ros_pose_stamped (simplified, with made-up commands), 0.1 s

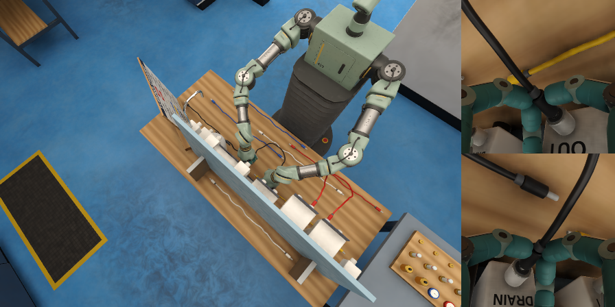R 630 -23 56, 18 26 -95, -2 96 26, 8, tips 0 -14 133, 8 7 132, -3 10 131. L 634 109 53, 13 -27 -95, 8 96 -26, 8, tips 0 14 133, 9 -8 132, -3 -9 131. Base. Camera 910 212 1301, -20 -26 -94, -70 71 -5
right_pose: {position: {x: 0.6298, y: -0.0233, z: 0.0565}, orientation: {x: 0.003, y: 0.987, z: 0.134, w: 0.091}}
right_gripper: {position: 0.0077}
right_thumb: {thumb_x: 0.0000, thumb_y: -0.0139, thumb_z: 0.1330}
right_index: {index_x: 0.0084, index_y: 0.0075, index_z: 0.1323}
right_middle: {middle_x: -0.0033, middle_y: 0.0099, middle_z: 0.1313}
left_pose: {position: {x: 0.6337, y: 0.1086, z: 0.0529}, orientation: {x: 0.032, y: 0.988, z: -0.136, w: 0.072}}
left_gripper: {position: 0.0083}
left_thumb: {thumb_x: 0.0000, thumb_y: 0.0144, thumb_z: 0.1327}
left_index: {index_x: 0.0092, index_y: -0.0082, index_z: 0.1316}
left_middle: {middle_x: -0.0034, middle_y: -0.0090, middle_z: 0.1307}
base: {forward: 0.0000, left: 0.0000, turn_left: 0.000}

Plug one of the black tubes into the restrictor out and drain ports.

right_pose: {position: {x: 0.6396, y: -0.0231, z: 0.0573}, orientation: {x: 0.005, y: 0.987, z: 0.134, w: 0.090}}
right_gripper: {position: 0.0000}
right_thumb: {thumb_x: 0.0000, thumb_y: 0.0019, thumb_z: 0.1229}
right_index: {index_x: -0.0076, index_y: -0.0046, index_z: 0.1173}
right_middle: {middle_x: 0.0066, middle_y: -0.0041, middle_z: 0.1182}
left_pose: {position: {x: 0.6444, y: 0.1089, z: 0.0540}, orientation: {x: 0.021, y: 0.980, z: -0.130, w: 0.152}}
left_gripper: {position: 0.0000}
left_thumb: {thumb_x: 0.0000, thumb_y: -0.0015, thumb_z: 0.1229}
left_index: {index_x: -0.0053, index_y: 0.0037, index_z: 0.1185}
left_middle: {middle_x: 0.0068, middle_y: 0.0040, middle_z: 0.1189}
base: {forward: -0.0001, left: 0.0000, turn_left: 0.000}
